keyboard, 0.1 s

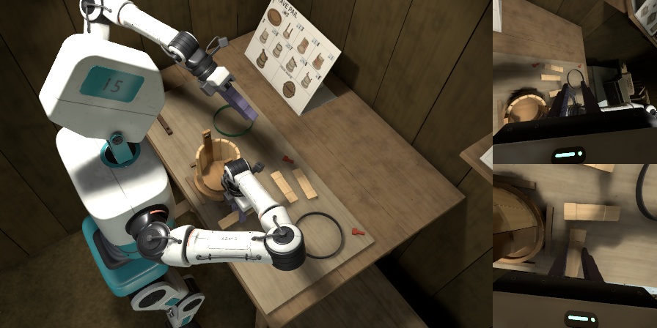R -21 1252 639, 0 100 -1, 55 -1 -83, 32. L 11 919 781, 65 71 -28, 43 -64 -63, 30. Base. Camera 1299, 0 83 56, 100 0 0

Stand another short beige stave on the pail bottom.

R> d2 r10 w3 i1 e2 j1 x32
